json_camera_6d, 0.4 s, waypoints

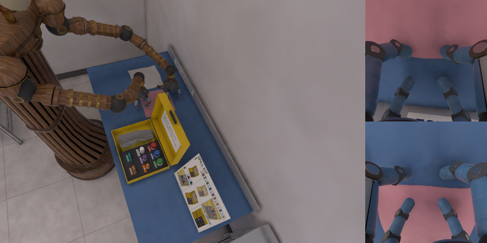R -347 -153 1823, -10 60 79, 38 -71 59, 72, tips 0 -46 179, 45 0 179, 0 45 179, -45 0 179. L -96 -231 1896, -2 57 82, -92 -32 21, 71, tips 0 46 179, 45 0 179, 0 -46 179, -46 0 179. Base. Camera 2392, 11 -49 -86
{"right": {"position": [-0.347, -0.153, 1.823], "rotation": [-0.921, -0.357, 0.157, 0.378, -0.713, 0.591], "gripper": 0.072, "thumb": [0.000, -0.046, 0.179], "index": [0.045, 0.000, 0.179], "middle": [0.000, 0.045, 0.179], "ring": [-0.045, 0.000, 0.179]}, "left": {"position": [-0.096, -0.231, 1.896], "rotation": [-0.383, 0.754, -0.533, -0.924, -0.322, 0.208], "gripper": 0.071, "thumb": [0.000, 0.046, 0.179], "index": [0.045, 0.000, 0.179], "middle": [0.000, -0.046, 0.179], "ring": [-0.046, 0.000, 0.179]}, "base": [0.000, 0.000, 0.000]}

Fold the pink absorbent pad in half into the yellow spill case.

{"right": {"position": [-0.348, -0.152, 1.831], "rotation": [-0.921, -0.358, 0.157, 0.378, -0.713, 0.591], "gripper": 0.072, "thumb": [0.000, -0.046, 0.179], "index": [0.045, 0.000, 0.179], "middle": [0.000, 0.046, 0.179], "ring": [-0.046, 0.000, 0.179]}, "left": {"position": [-0.098, -0.226, 1.908], "rotation": [-0.383, 0.754, -0.533, -0.924, -0.323, 0.207], "gripper": 0.071, "thumb": [0.000, 0.045, 0.179], "index": [0.046, 0.000, 0.179], "middle": [0.000, -0.046, 0.179], "ring": [-0.046, 0.000, 0.179]}, "base": [0.000, 0.000, 0.000]}
